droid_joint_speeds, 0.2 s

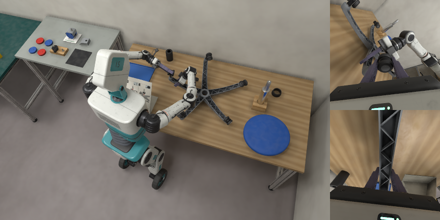R joints 73 19 -87 48 109 -66 105, 592 -63 96, -3 50 -86, -100 -9 -2, 39. L joints 86 21 -123 56 16 54 133, 582 -29 220, 1 -95 -32, -39 -29 87, 49. Torso joints 373. Base. Camera -418 -763 1806, 38 33 -87, 53 -84 -9

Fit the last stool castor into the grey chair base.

[0.00, 0.00, 0.00, 0.01, 0.00, 0.00, 0.00, 1.00, -0.02, -0.03, 0.00, -0.05, 0.00, 0.01, 0.00, 0.69, 0.000, 0.000, 0.000, 0.00]
